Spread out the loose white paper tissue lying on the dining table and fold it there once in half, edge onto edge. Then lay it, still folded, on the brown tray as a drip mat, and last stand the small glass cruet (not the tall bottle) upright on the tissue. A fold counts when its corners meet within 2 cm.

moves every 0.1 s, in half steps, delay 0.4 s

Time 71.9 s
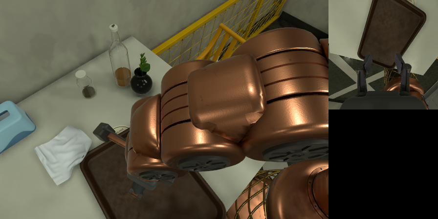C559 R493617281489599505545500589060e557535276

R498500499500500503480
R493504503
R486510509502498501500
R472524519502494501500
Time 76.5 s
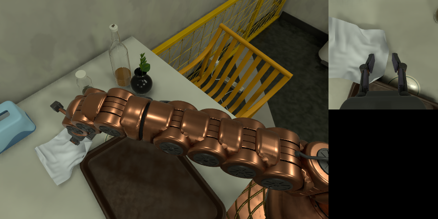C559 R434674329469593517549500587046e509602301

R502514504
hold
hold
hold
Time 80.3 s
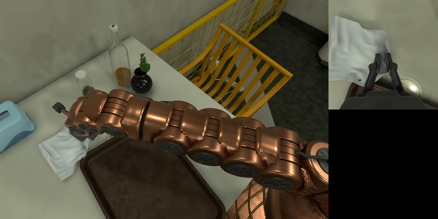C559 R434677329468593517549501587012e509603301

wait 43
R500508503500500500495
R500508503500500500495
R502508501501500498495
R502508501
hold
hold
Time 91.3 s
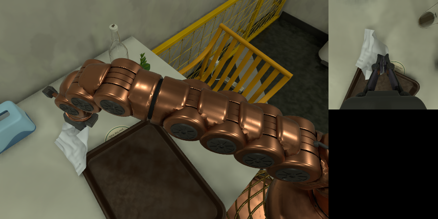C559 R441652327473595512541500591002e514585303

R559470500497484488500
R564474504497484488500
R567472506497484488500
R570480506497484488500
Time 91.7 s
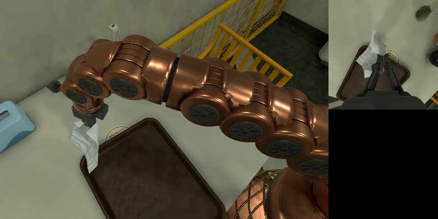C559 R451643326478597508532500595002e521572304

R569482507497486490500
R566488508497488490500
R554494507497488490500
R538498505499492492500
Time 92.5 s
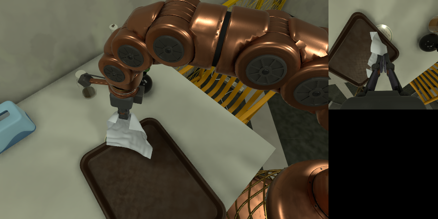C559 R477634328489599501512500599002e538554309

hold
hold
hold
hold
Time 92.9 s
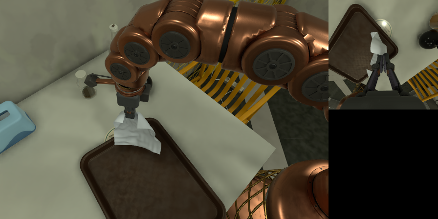C559 R480635328491600501510500600002e539554310

hold
hold
hold
hold
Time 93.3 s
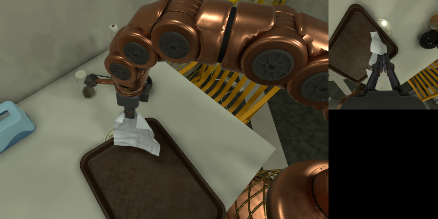C559 R480635328491600501510500600002e539554310

R506500499500498500500
R510500500500496500500
R517498500500494500500
R526498499500490497500
R537500497500486497500
R544502497500484497500
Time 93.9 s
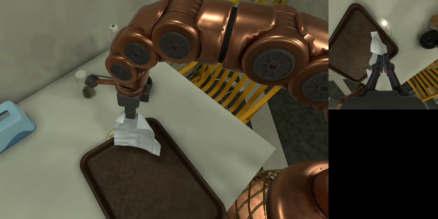C559 R480635328491600501509500600002e539553310

R552502500500480497500
R557504499501478496500
R564502500501476496500
R570500499501474496500
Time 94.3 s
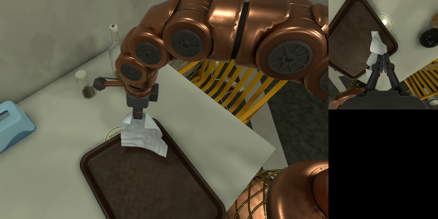C559 R487635328492600500501500600002e543551311

R569504500501472496500e551484515
R568502502500472493500
R566506503500472493500
R570508506502472494500
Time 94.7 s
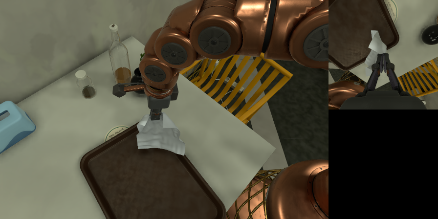C559 R499636328494600500484499599002e552546312

R568508505499472494500
R564508507499472494500
R567512509501470496500
R572516510501470498500
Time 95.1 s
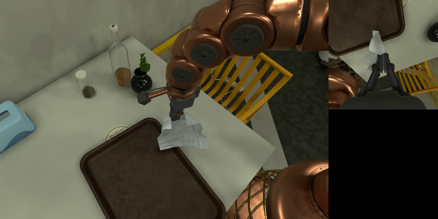C559 R514637329497600500465499593002e563543315

R578524512500470497500
R577528513500468497500
R571530511498468499500
R562532513500468500500
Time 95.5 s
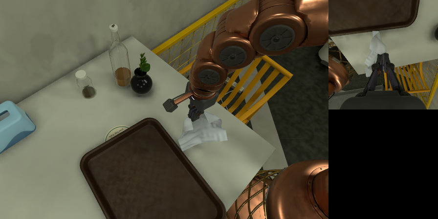C559 R528639330499600500445499584002e574541317

R546536511498472499500
R522538511498476499500
R501546516
R488554523501496498500
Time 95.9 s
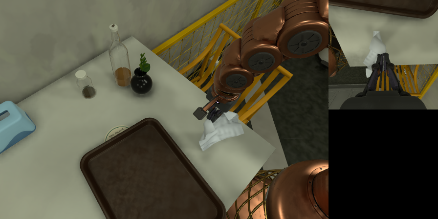C559 R543645333499600500428499569002e586542322

R477558532
R469556537
R465552539
R463548538
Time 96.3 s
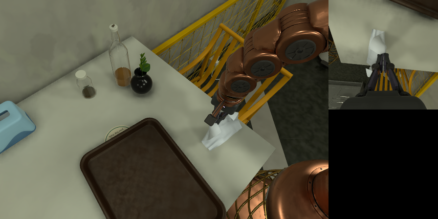C559 R547655336500600499419500558002e588547328

R462544539
R462540539
R462530539
R462524539
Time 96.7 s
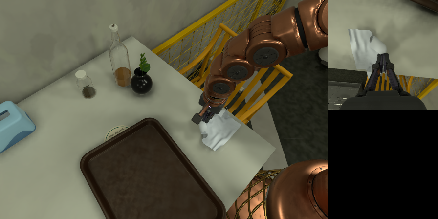C559 R541666344501600499419501558002e578556334

R464518536
R465512534
R473508527
R476502522
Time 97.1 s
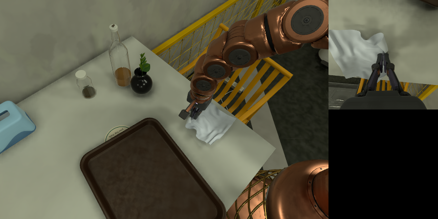C559 R533674352501600499419501558002e570565340

R484500516
R493502507
R498502503
hold
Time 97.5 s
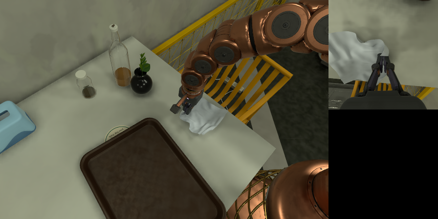C559 R527677358500600499419501558002e565570343

R500500500
hold
hold
hold
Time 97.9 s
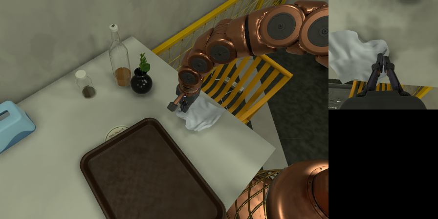C559 R525677360500600500419500558002e563571343

hold
R491500499
R481500496
R473500493
R473500493
R473500493
R477500494
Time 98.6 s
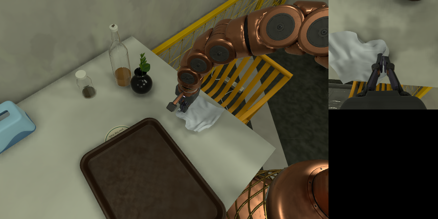C559 R524677360500600500419500558002e562571343

hold
hold
R500500500
hold
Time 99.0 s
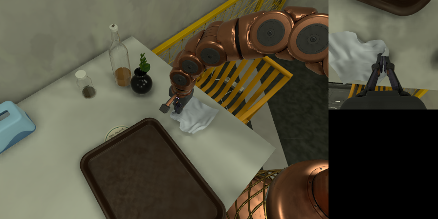C559 R518677358500600500419500558002e558572341

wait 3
R500498500500500500540
R500496500500500500540
R500494500500500500540
R500492500500500500536
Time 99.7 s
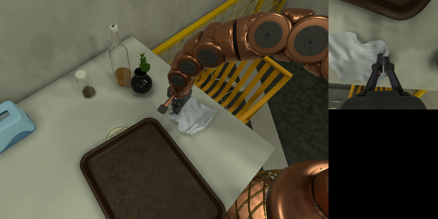C559 R517677358500600500419500558002e557572340

R499482502
R501472506
R506456512
R514444515
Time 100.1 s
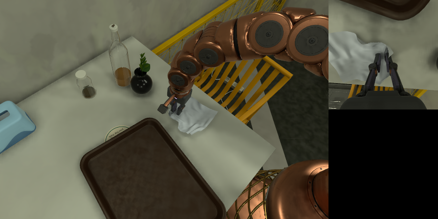C559 R517677358500600500419500558017e557572340

R523436516
R528434520
R527440524
R522452524
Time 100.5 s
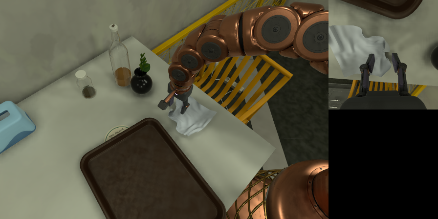C559 R518671359500600500419500558045e559568340

R512474514
hold
R500500500
hold
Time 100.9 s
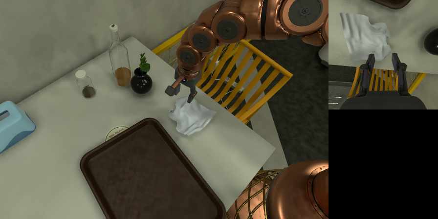C559 R523657363500600500419499558045e567560340

hold
R502500497500502500462
R504500495500508500500
R503500492500516500500
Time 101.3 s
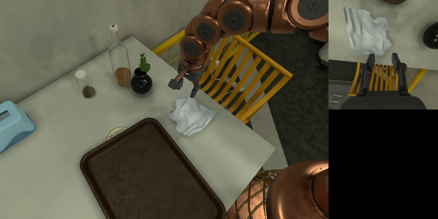C559 R524654364500600500419500558045e568558341

R503502490500522500500
R504506488500526500500
R505510489500530500500
R505514489500532500500
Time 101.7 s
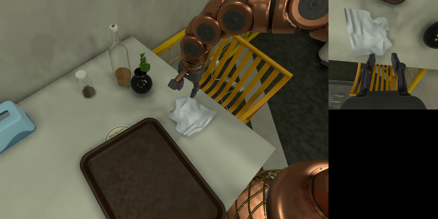C559 R525654364500600500420500560039e569558341

R505518489499534502500
R507522490499534502500
R507524493500532500500e504512505
R504524495500532500500
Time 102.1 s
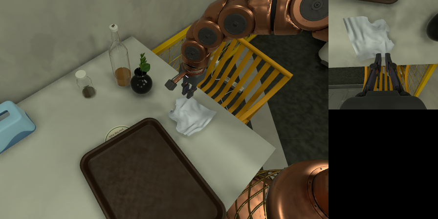C559 R525655362500600500433500574005e569557340

R502528497500532500500
R503532500500532500500
R500538500500532500500
R500544503500530500500
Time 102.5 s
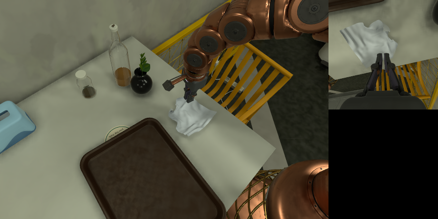C559 R527660360500600500453500588005e569559340

R502550504500528500500
R502546504499518502500
R502538504
R499526504502502501500
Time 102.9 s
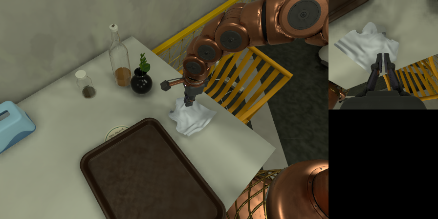C559 R527666359500600500475500597005e566562341

R498516503
hold
hold
R500504500
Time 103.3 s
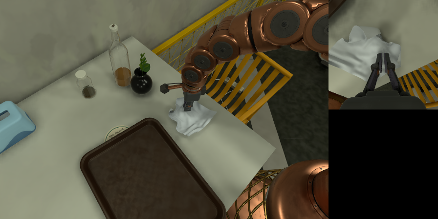C559 R527676360500600499488501599004e563568343

hold
hold
hold
hold
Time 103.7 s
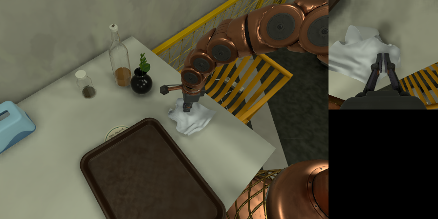C559 R527678360500600500489500599004e563569343

hold
R500504500500500500540
R500504500500500500540
R500504500500500500540
R500504500500498500540
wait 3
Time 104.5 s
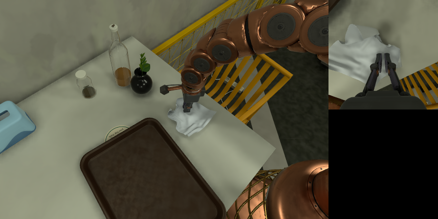C559 R527678360500600500489500599010e563569343

hold
R500502500
hold
R500504500
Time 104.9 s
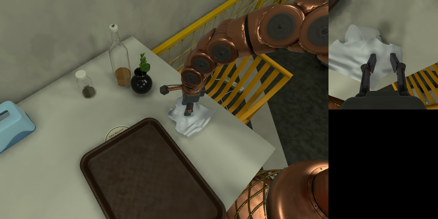C559 R527678360500600500488500599046e563569343

R500506500
hold
hold
hold
